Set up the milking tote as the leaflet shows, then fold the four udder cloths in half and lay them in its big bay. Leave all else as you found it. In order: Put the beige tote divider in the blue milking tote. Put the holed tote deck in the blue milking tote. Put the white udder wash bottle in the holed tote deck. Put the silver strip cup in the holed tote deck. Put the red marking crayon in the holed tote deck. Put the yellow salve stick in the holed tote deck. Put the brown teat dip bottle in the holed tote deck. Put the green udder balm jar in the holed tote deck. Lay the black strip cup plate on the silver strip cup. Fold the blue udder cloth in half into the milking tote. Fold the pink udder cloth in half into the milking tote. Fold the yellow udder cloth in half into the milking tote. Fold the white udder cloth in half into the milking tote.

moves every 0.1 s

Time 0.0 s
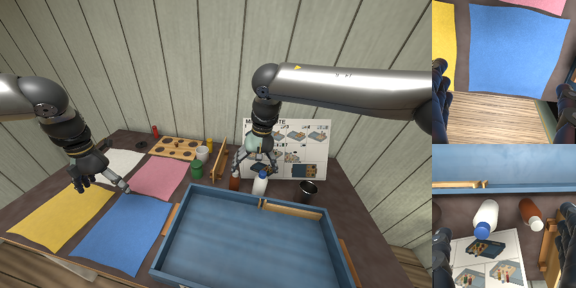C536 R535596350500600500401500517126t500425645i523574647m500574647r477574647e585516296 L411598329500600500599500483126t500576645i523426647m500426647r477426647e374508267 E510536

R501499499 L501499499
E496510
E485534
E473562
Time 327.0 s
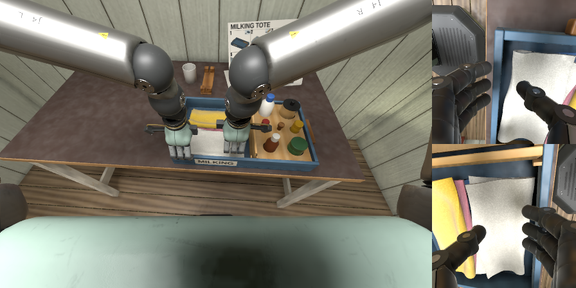C558 R516610325502598521494521403044t500468645i523530647m500530647r477530647e579504311 L474613317500600502507498600030t500525645i523477647m500477647r477477647e408510309 E500558

L497502488496500500500t500501500i500499500m500500499r500499500
L498506489t500504500i500496500m500496500r500496500
L499510491498500500500t500507500i500494500m500494500r500494500
L500514495t500510500i500490500m500490500r500491500
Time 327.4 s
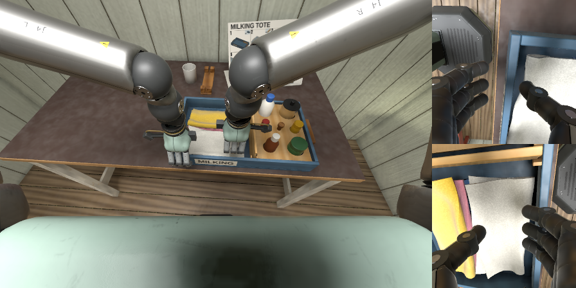C558 R516610325502598521494521403044t500468645i523530647m500530647r477530647e579504311 L474617313500600498507502600039t500529645i523472647m500472647r477472647e407512310 E500558

L500516499t500512500i500489500m500489500r500489500
L500517499t500512500i500488500m500488500r500488500
L500517499t500513500i500488500m500488500r500488500
L500515498t500510500i500490500m500490500r500490500
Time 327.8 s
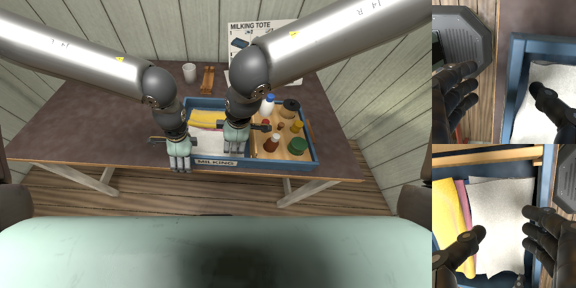C558 R516610325502598521494521403044t500468645i523530647m500530647r477530647e579504311 L474624313500600498507502600066t500543645i523458647m500458647r477458647e408517313 E500558

L500511498i500494499r500494499
L500508499
L500505499
L501503499
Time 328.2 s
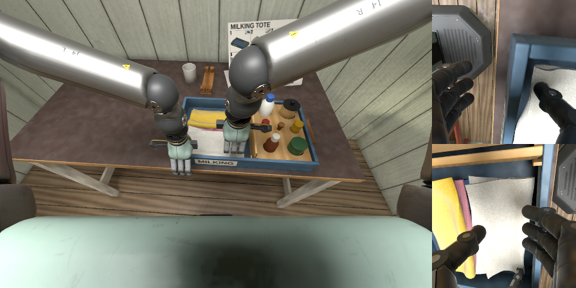C558 R516610325502598521494521403044t500468645i523530647m500530647r477530647e579504311 L473628313500600498507502600075t500547645i523454646m500454647r477454646e409520314 E500558

L501502499
L500501499
hold
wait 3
L501500500
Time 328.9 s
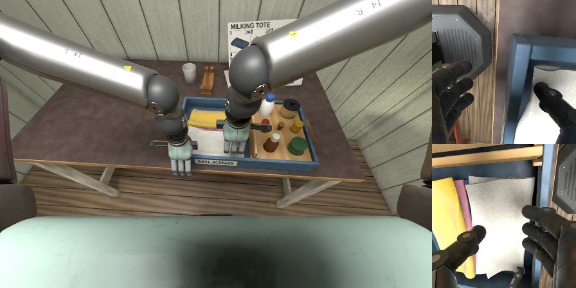C558 R516610325502598521494521403044t500468645i523530647m500530647r477530647e579504311 L473629313500600498507502600075t500547645i523454646m500454647r477454646e409521314 E500558

L501501501
L501501502501501501500e505499502
L501500503e505497501
L501499503500500500500
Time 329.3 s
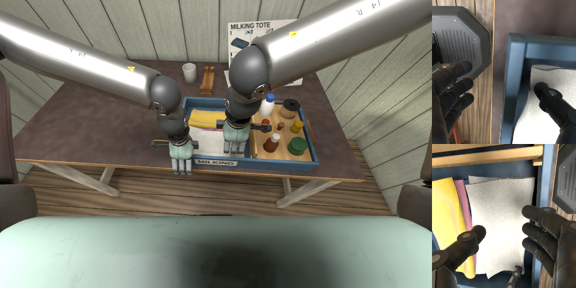C558 R516610325502598521494521403044t500468645i523530647m500530647r477530647e579504311 L474629314500600499507501600075t500547645i523454646m500454647r477454646e411520315 E500558

L500500503
L500500503
L500500503
L501500503
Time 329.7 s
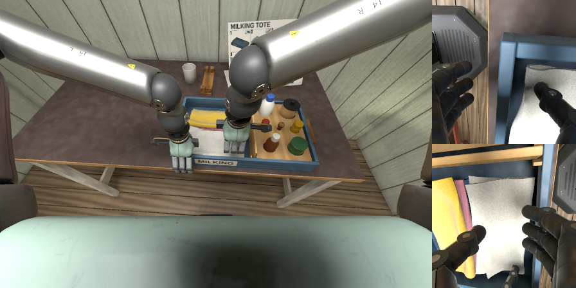C558 R516610325502598521494521403044t500468645i523530647m500530647r477530647e579504311 L474629316500600499507501600075t500547645i523454646m500454647r477454646e410520315 E500558

hold
L500499500
L500499500
hold
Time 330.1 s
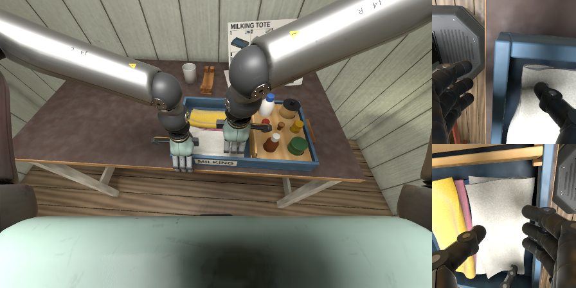C558 R516610325502598521494521403044t500468645i523530647m500530647r477530647e579504311 L474629317500600499507501600075t500547645i523454646m500454647r477454646e410520315 E500558

hold
R500495498499500501500t500499500i500501500m500501500r500501500 L500495499
R500489498498500501500 L500491499
R501481498497499500500t500497500i500503500m500503500r500503500 L500484498
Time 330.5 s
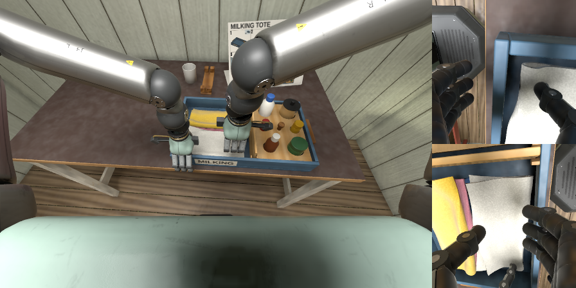C558 R516607324501598519494519402045t500468645i523531647m500531647r477531647e580503310 L474627317500600499507501600075t500547645i523454646m500454647r477454646e410519314 E500558

R501475498497499500500t500499500i500501500m500501500r500501500 L500479498
R501472498497500500500t500496500i500504500m500504500r500504500 L500477499
R503473497496499500500t500499500i500501500m500501500r500501500 L500478499
R506473497495499500500t500495500i500504500m500504500r500504500e512488487 L500476499
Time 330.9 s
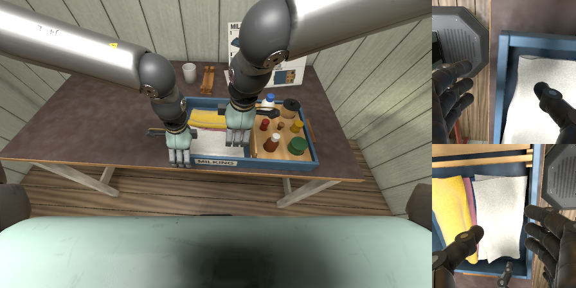C558 R517596324500599514495514401050t500466645i523533647m500533647r477533647e585498305 L474617317500600499507501600075t500547645i523454646m500454647r477454646e408514311 E500558

R512475496495499500500t500499500i500501500m500501500r500501500e515489486 L498476498t500502499i500499500r500499500e496484490
R522477495496499500500t500495500i500504500m500504500r500504500e524493484 L493476497500499500500
R531481494497499500500t500499500i500501500m500501500r500501500e532497482 L486477498t500502500m500498500
R539488493497499500500t500495500i500504500m500504500r500504500e537502480 L478477498500499500500t500502500i500498500r500498500
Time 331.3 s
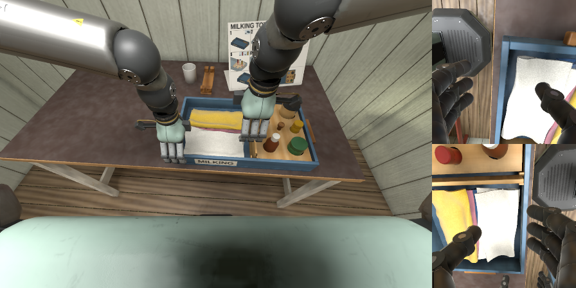C558 R527587321500600508497508400056t500463645i523536647m500536647r477536647e595495298 L469607316500600499506501600077t500549645i523453646m500453647r477453646e403507305 E500558

R542494493497499500500t500499500i500501500m500501500r500501500e537502477 L473478498500498500500
R542496493497500500500t500495500i500505500m500504500r500504500e534503476 L472480497t500502500i500497500m500497499r500497500
R542494494498500500500t500499500i500501500m500501500r500501500e532502473 L471480497500499501500t500501500i500499500m500499499r500499500
R542493493498499499500t500495500i500505500m500505500r500505500e530504472 L471481497500498501500t500503500i500497500m500497500r500497500e477494474
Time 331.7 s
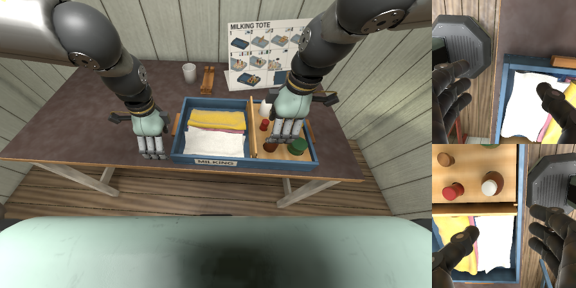C558 R546585319499600505498505400061t500460645i523539647m500538647r477538647e611496286 L457598315500600499504501600081t500550645i523451646m500451646r477451646e391505295 E500558

R544492492497499499500t500499500i500501500m500502500r500502500e528504470 L470481497t500501500i500499500m500499500r500499500e478490470
R543493490497499500500t500495500i500504500m500505500r500505500e527506471 L470481497501499500500t500504500i500496500m500496500r500496500e479493469
R540494491498499500500t500498500i500501500m500501500r500501500e524509475 L472481497501499500500t500501500i500499500m500499500r500499500e481497474
R531496494498500499500t500495500i500505500m500504500r500504500 L478485497t500503500i500497500m500497500r500497500e488496479
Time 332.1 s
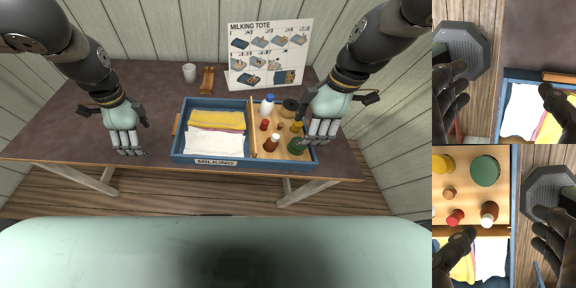C558 R564582316499600501499501400068t500457645i523541647m500542647r477542647e624500273 L444591315501600500502500600086t500552645i523449646m500449646r477449646e380503282 E500558

R520498497t500493500i500507500m500507500r500507500 L485490498500499501500e496492484
R510499499499500499500t500490500i500510500m500510500r500510500 Le500494493
Rt500491500i500509500m500509500r500509500 L498498500
Lt500501500
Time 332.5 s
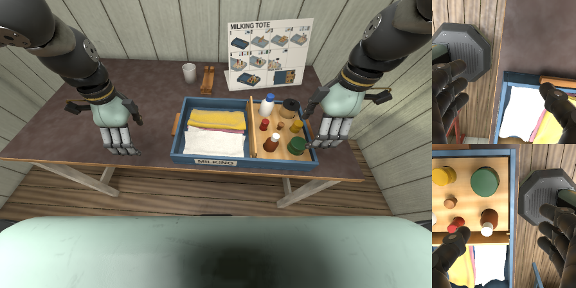C558 R567582315499600499499499400086t500448645i523551647m500551647r477551647e626501270 L442589315500600500501500600089t500554645i523447646m500447647r477447646e379500277 E500558

hold
hold
hold
hold
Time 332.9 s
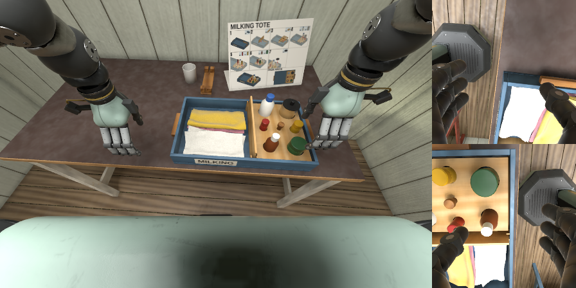C558 R567582315499600499499499400089t500446645i523553647m500553647r477553647e626501271 L442589315500600500501500600089t500554645i523447646m500447647r477447646e379500278 E500558

hold
hold
hold
hold
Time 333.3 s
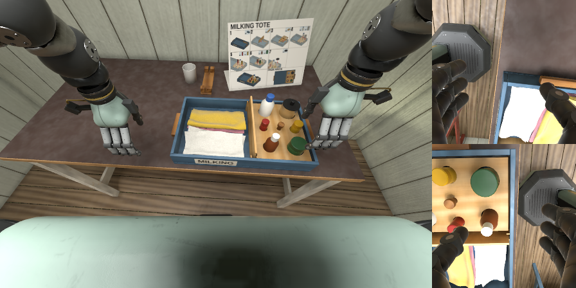C558 R567582315499600499499499400090t500446645i523553647m500553647r477553647e626501271 L442589315500600500501500600089t500554645i523447646m500447647r477447646e379500278 E500558

done
